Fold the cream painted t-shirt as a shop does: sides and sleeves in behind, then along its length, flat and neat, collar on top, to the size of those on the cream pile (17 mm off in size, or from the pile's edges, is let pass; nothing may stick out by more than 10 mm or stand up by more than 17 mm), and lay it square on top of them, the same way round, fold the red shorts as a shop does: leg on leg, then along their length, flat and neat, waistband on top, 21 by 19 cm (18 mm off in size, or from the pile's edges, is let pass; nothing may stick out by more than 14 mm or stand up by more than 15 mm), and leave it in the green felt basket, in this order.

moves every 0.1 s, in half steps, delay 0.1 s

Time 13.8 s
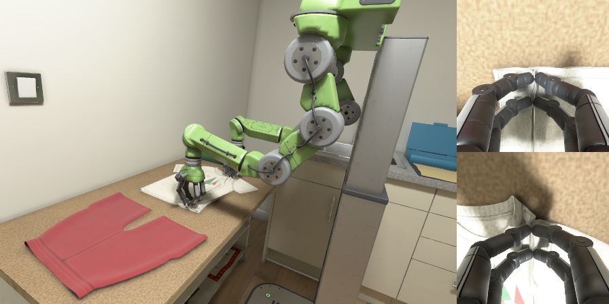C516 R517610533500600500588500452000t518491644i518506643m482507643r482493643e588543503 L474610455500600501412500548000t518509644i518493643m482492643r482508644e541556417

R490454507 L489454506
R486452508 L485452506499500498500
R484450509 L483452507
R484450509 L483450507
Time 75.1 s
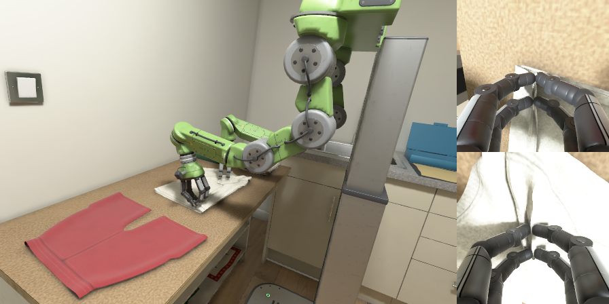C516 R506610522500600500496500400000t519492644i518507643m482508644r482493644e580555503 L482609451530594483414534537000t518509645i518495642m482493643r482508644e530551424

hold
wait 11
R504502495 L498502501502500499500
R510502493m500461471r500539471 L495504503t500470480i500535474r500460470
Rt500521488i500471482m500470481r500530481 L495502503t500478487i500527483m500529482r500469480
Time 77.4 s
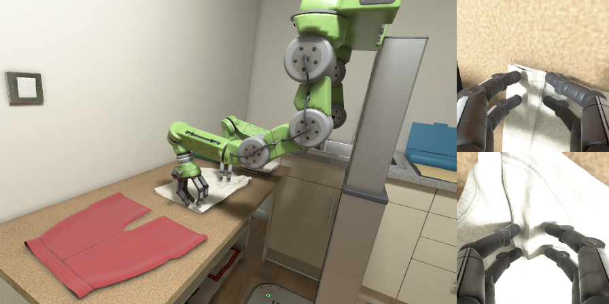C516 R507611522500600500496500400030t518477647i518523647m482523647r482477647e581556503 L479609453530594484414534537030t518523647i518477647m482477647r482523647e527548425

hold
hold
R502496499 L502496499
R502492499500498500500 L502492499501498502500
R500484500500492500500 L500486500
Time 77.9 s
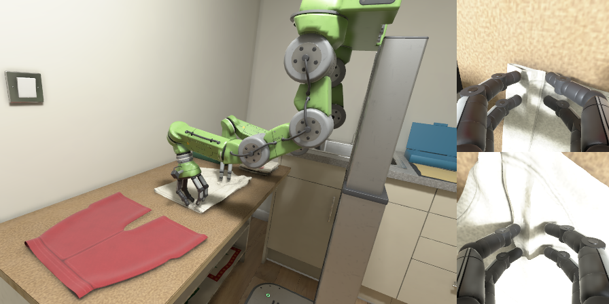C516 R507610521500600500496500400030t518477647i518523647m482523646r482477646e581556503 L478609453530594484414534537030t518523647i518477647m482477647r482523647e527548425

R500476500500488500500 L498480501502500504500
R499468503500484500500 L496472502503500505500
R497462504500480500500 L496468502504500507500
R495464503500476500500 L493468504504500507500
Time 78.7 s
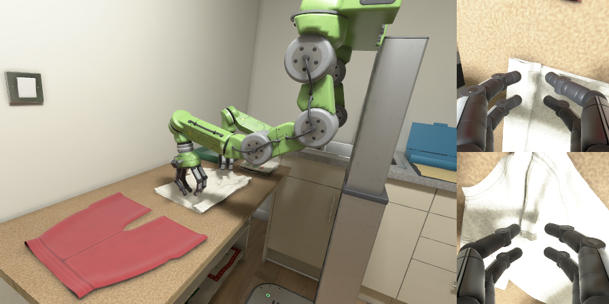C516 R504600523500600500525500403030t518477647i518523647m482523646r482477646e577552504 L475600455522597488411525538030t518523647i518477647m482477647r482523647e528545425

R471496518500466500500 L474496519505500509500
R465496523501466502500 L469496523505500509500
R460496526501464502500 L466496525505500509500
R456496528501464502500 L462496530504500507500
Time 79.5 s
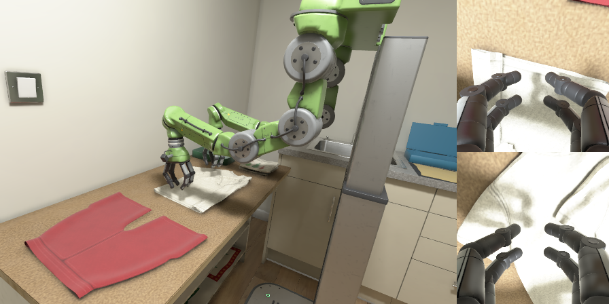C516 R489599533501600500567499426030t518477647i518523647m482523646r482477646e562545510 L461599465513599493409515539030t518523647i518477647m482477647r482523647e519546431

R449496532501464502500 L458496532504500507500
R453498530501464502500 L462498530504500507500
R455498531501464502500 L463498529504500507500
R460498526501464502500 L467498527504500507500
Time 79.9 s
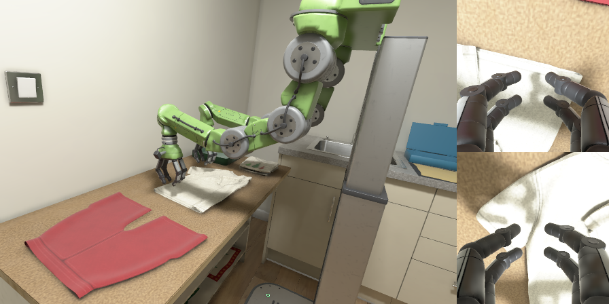C516 R477599540501600500586499449030t518477647i518523647m482523646r482477646e548538516 L451599473508600496409509539030t518523647i518477647m482477647r482523647e511544436

R463498524501464502500 L468500524506500506500
R468508522501466502500 L471508522506500506500
R470516521499466503500 L473516521504500507500
R475524516499470503500 L478524519504500507500
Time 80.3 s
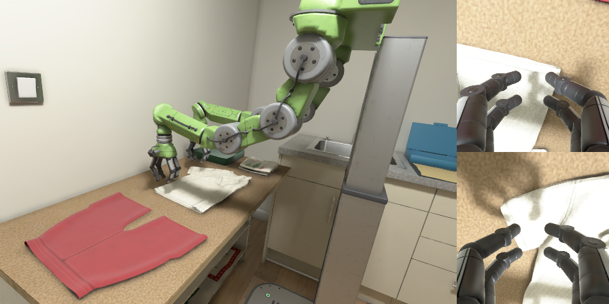C516 R469601545501600500596499472030t518477647i518523647m482523646r482477646e540532520 L444601478505600498408505539030t518523647i518477647m482477647r482523647e507543439

R476526515501472502500 L479526516
R483524511501478502500 L486524512502500504500
R487518509501482502500 L489518508502500504500
R494512506501488502500 L496512505502500504500
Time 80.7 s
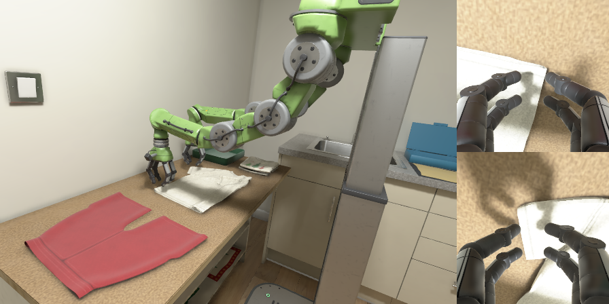C516 R464605548501600499599499489030t518477647i518523647m482523646r482477646e536529522 L439605481502600499408502540030t518523647i518477647m482477647r482523647e504542441

R499506503 L496506502
R503502501501498502500
hold
hold
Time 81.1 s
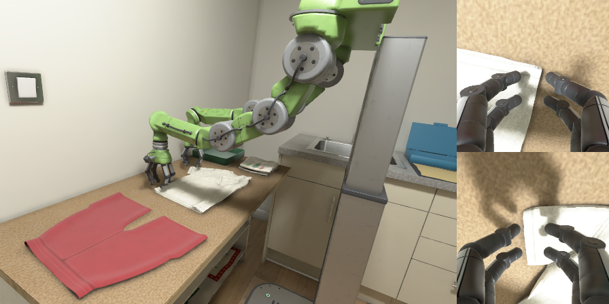C516 R463608549500600500600500495030t518477647i518523647m482523646r482477646e534528523 L438608482501600500408501540030t518523647i518477647m482477647r482523647e504542441

hold
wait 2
R504496498
hold
hold
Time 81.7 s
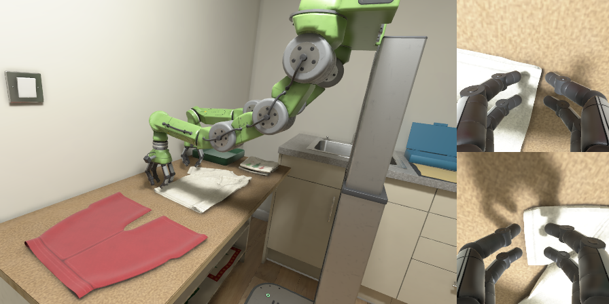C516 R463607549500600500600500495030t518477647i518523647m482523646r482477646e534528523 L438608482501600500408501540030t518523647i518477647m482477647r482523647e504542441

hold
R504502500 L504502498500502500500
R505510502 L504508500501506502500
R505514504500498500500 L506514499501510502500
R505516504 L506516499498512501500
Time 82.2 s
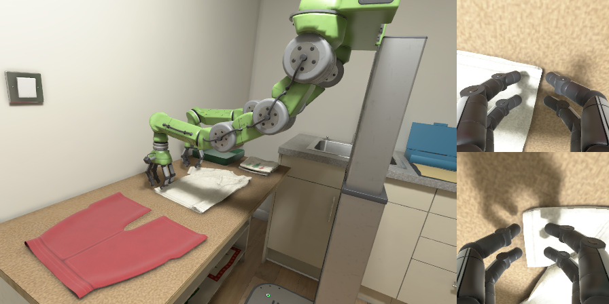C516 R463610550500600500600500496030t518477647i518523647m482523646r482477646e534528523 L439609482500600501410500543030t518523647i518477647m482477647r482523647e505543441

R505514504 L506514499498512501500
R505516504 L506514499500512500500
R503514505500498500500 L506514499501512502500
R505516504 L504514500501510502500
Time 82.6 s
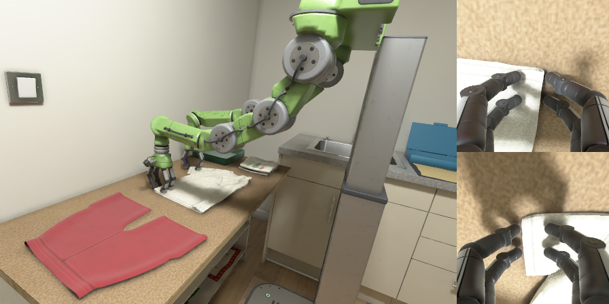C516 R463613551500600500600500497030t518477647i518523647m482523646r482477646e532527524 L439613482500600500414500551030t518523647i518477647m482477647r482523647e505544441

R505514502 L504512500500508500500
R505514502 L504512498
R505510502m500501501 L502510499
L502508499500500500500m500498501
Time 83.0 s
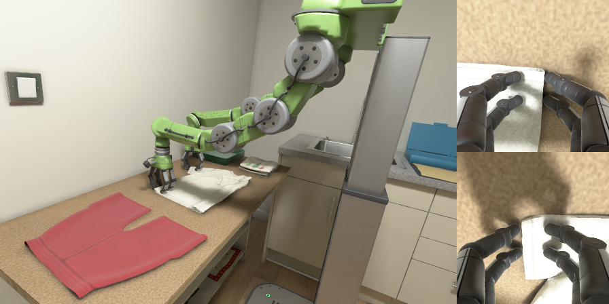C516 R463614551500600500600500497029t518477647i518522646m482522646r482477646e531525525 L440613482500600500416500554029t518523647i518478646m482479646r482523647e505543441

Lm500497501
Rm500502501
Ri500501501
Ri500501502 Li500500501m500497502
R505508502t500504499i500497500m500497500r500505499 Lt500498499i500502500m500501500r500497499
Rt500513496i500484495m500484495r500517494 L505508497t500491497i500512497m500511497r500486496
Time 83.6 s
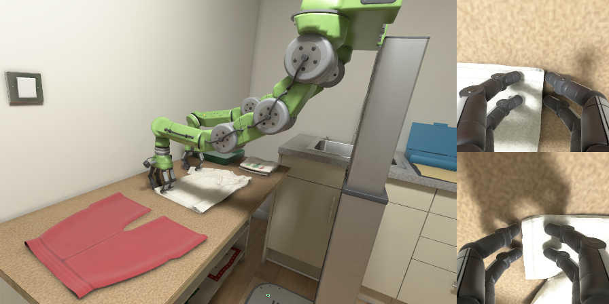C516 R463614551500600500600500497029t518477647i518523646m482522646r482477646e531526525 L440613482500600500416500554030t518523647i518477646m482478646r482523647e505543441

R507508501t500523490i500469486m500469486r500532485 Lt500497500i500504501m500502501r500496500
R507508501t500531483i500457474m500457474r500541474 L505508497t500491497i500514496m500514496r500487495
Rt500524487i500467479m500467479r500531480 L505506497t500480491i500530486m500529486r500473486
R506502499t500517492i500476487m500475486r500525487 Lt500469482i500544472m500543471r500459472
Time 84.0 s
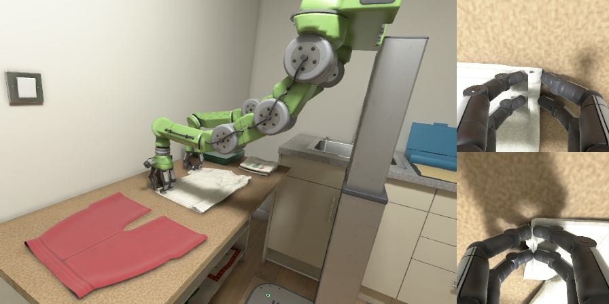C516 R464615551500600500600500497000t518492642i518507641m482507641r482493641e532527525 L441614482500600500416500554004t518511643i518491642m482492642r482508642e506544441

R508504498t500518492i500475487m500474486 L503500496t500474485i500535476m500535475r500465476
R511506499t500517492i500476487m500475486 L504500495t500478488i500530481m500533479r500468480
Rt500523487i500469480m500468479r500532480 L507504496t500477487i500532479m500535477r500466478
R513508500t500522487i500470481m500469480r500531481 L507504496t500476486i500533478m500536476r500465477
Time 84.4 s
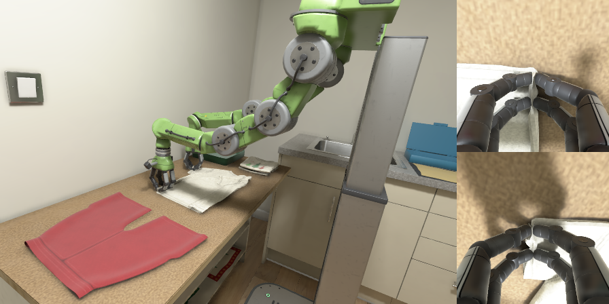C516 R464615551500600500600500497000t518492643i518507642m482507642r482493642e533528525 L441614481500600500416500554000t518508642i518493641m482492642r482508642e507545440

R513510500t500525484i500466476m500466476r500535476 L507506496i500534477m500536475r500464476
Rt500526484i500465476m500465475r500535475 Lt500475485r500464475
R512508498i500465475m500465474 L507506496i500534476m500536474
R515508499 L509508495
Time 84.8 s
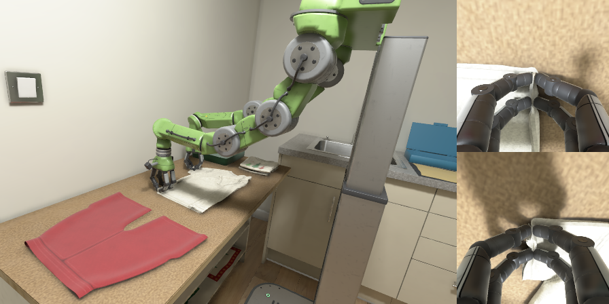C516 R465615552499600500600501497000t518492643i518507642m482506642r482493642e534529524 L441614481499600500416499554000t518508643i518493642m482493642r482508642e507545440

R515510499t500527483r500536474 Lr500463475
R514510497 L508508493
R514508497 L508508493
Rm500465474
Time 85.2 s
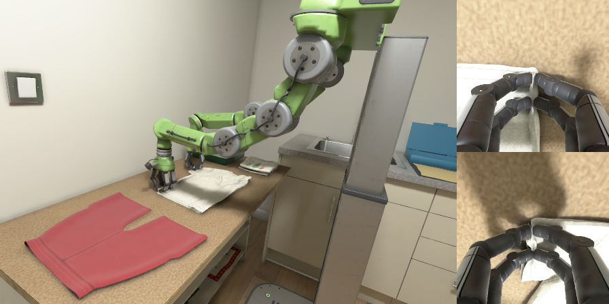C516 R466615552499600500600501497000t518492643i518507642m482506642r482493642e535531524 L442614481499600501416499554000t518508643i518493642m482493642r482508642e508546439

Li500535476
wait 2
L507508496
L507506496t500474484m500537474
R510504497
R512496496500502500500 L507502496i500535475
R512486496 L506498494500500500500r500463474
R513474495501504502500 L508492493m500537473
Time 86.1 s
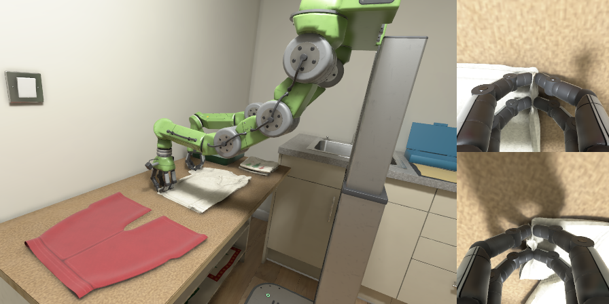C516 R467614551499600500600501496000t518492643i518507642m482506642r482494642e538532523 L442614481499600500416499554000t518508643i518493642m482493643r482508642e508546439

R514460492501508502500m500464474 L508484493501500502500
R517454489502510504500i500464475 L509478495502500504500
R520450487502512504500 L511476494503500505500
R525452484503514505500 L511476492503500505500
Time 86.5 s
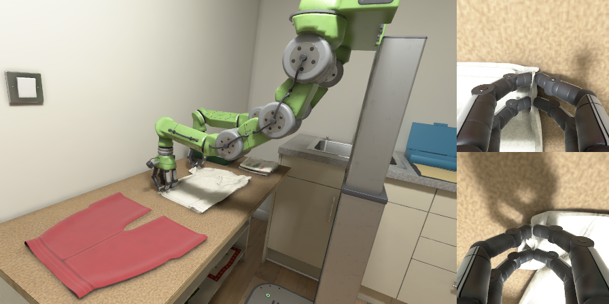C516 R469606550497600501600503491000t518492643i518507642m482504642r482495642e544536520 L444611480498600502416497554000t518508643i518493642m482492643r482508643e511548437

R527452483503516505500t500528483i500464474r500535474 L511476492503498505500
R529458482503516505500 L511478492501498506500
R531462481501518506500t500528482 L513482491502500508500
R536468478501520506500i500463473r500536473 L516484491504500507500
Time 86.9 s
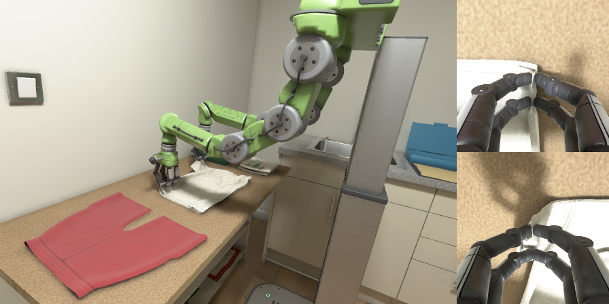C516 R474598547493600504598507482000t518492644i518507643m482504642r482495643e550539517 L445607478494600503416493553000t518508643i518493642m482492643r482508643e515549435

R540470476502522508500m500466474 L519484490505500509500
R544474472503524510500 L522482486505500509500
R547476470502526512500 L525484484506500511500
R551480468502528512500 L525486484506500511500
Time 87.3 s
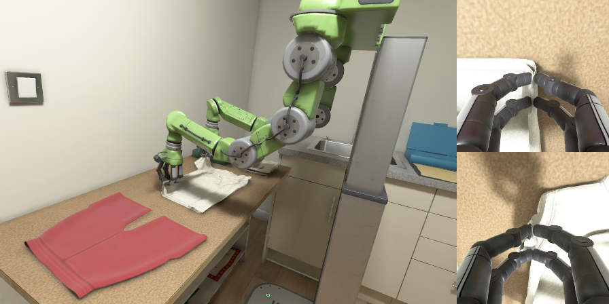C516 R482591542486599507592515465000t518492644i518507643m482504642r482495643e564544511 L449603476487599507416485553000t518508643i518493642m482493643r482508643e523553430

R551484468499528512500 L526492486506500511500
R549492469499526512500 L525494487506500511500r500462473
R547500470499526512500 L525498487506500511500
R546508471499526512500 L524502485506502511500
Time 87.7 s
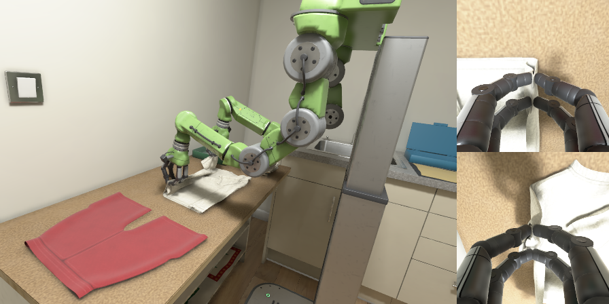C516 R491588536480597511583523450000t518492644i518507643m482504642r482495643e574548507 L453601473480597510418478552000t518508643i518493642m482493643r482508643e529556426

R546516471499526512500 L525504484505500509500
R547522470498526513500 L525508484505500509500
R547526470499524514500 L525510484506500511500
R544528472499524514500 L524510485506500511500
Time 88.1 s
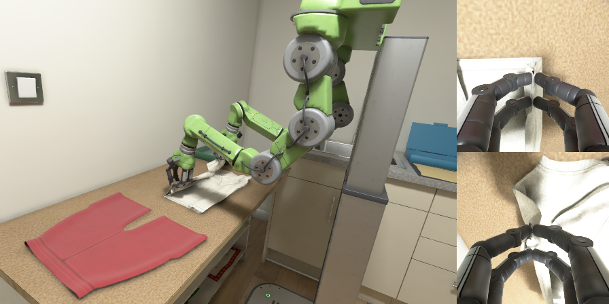C516 R500591531473595515570530435000t518492644i518506643m482504642r482495643e588553502 L458602471473595514420470551000t518508643i518493642m482493643r482508643e538559420

R542532473498522513500 L522510486506500511500i500535475
R540532476496520514500 L520512487506500511500
R536534478497520515500 L520514487505500509500
R534534479498518513500 L518514488505500509500t500474483
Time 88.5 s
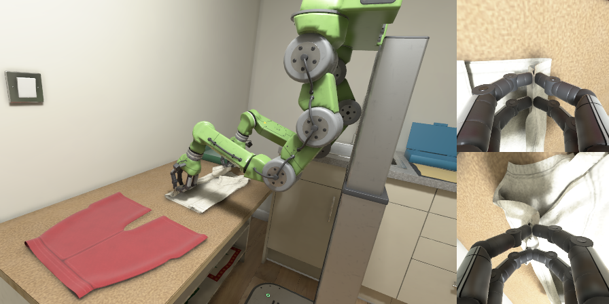C516 R509598525466592519554536424000t518492644i518506643m482504642r482495643e606557497 L463605467466592518423461550000t518508643i518493642m482493643r482508643e548561414

R531534481499516510500 L517516489505500509500
R525530484499512510500 L513514491504500507500
R518526488499508510500 L511510494503500505500
R513518491499506507500 L507508496503500505500
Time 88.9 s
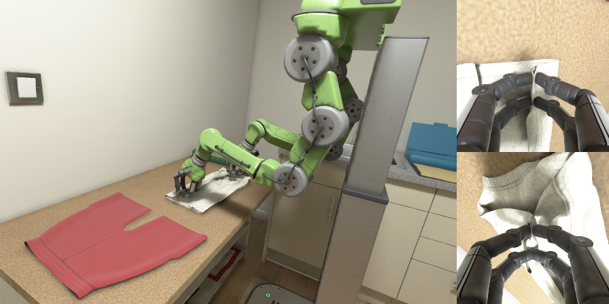C516 R515605521461590521543538418000t518492644i518506642m482504642r482495643e616557496 L465608466461590521425456549000t518508643i518493642m482493643r482508643e554562410

R509514495499504503500 L505506497
R505508497t501529481
R502502499501502502500
hold
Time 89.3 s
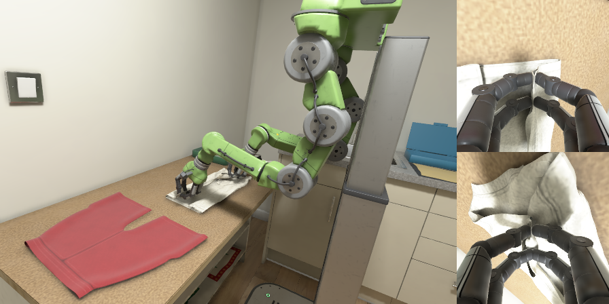C516 R516607520459589522540539417000t518492644i518506642m482504642r482495643e618557496 L466609465459589522426454548000t518508643i518493642m482493643r482508643e555562409

R502500499500500500500
hold
hold
hold
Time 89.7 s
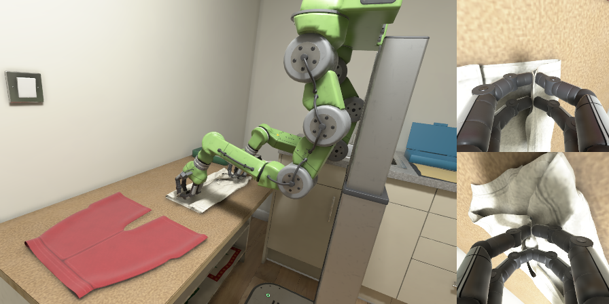C516 R516607520459589522540539417000t518492644i518506642m482504642r482495643e618557496 L466609465459589522426454548000t518508643i518493642m482493643r482508643e555562409

hold
R504500498 L505500497
R506500494499500498500 L509500495
R508500493 L511500492501500502500
R507500492496500497500 L513500491
R507502492 L513500491
